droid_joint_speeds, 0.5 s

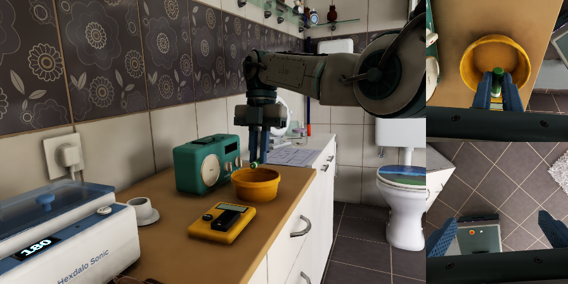R joints 48 0 68 0 -116 0, 725 -240 244, 0 0 -100, 0 -100 0, 110. L joints 36 7 62 -4 -106 -51, 658 340 84, -15 16 -98, -72 -69 0, 13. Torso joints 915. Camera 40 615 267, 94 -26 -20, -28 -96 -6

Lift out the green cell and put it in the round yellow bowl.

[0.00, 0.00, 0.00, 0.00, 0.00, 0.00, 0.00, 0.00, 0.00, -0.26, 0.00, 0.26, 0.02, 0.92, 0.000]
